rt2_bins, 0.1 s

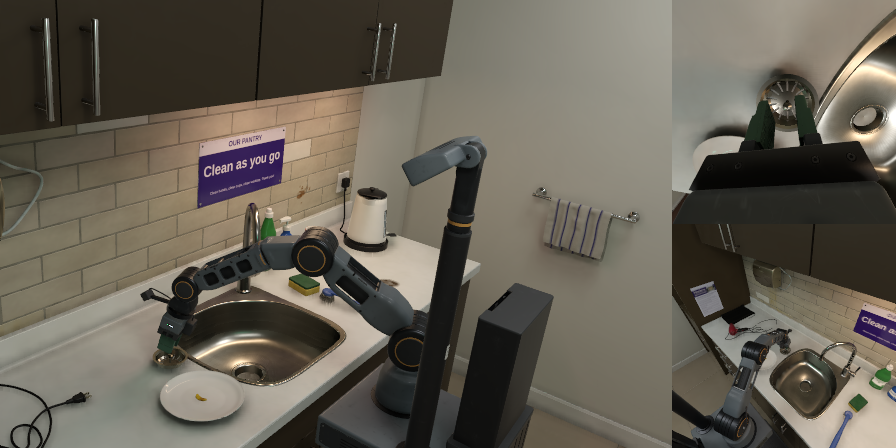R 624 242 962, 26 11 -96, 40 -92 0, 28. Camera -461 1254 1888, 49 -80 -36, -82 -56 11

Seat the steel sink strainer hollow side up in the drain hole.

0 128 128 128 128 128 128 180
